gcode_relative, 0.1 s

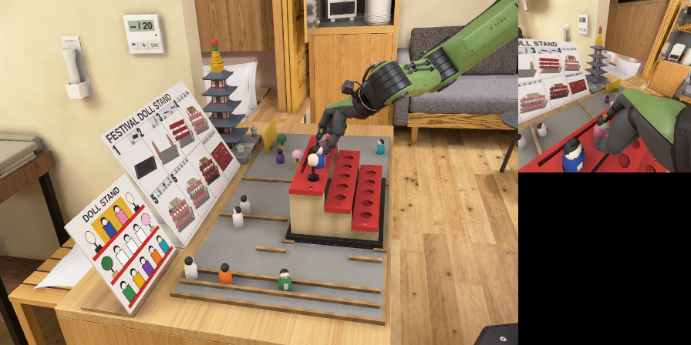R 417 -551 166, 32 -29 -90, -57 -82 6, 16, tips 15 25 124, 15 68 126, 6 43 69, -10 41 61. Base. Camera 1232 10 592, -65 -62 -45, -66 75 -7

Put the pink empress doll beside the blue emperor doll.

G91 G1 X-0.4 Y0.9 Z2.0 A0.0 B0.0 C0.0 S0.7
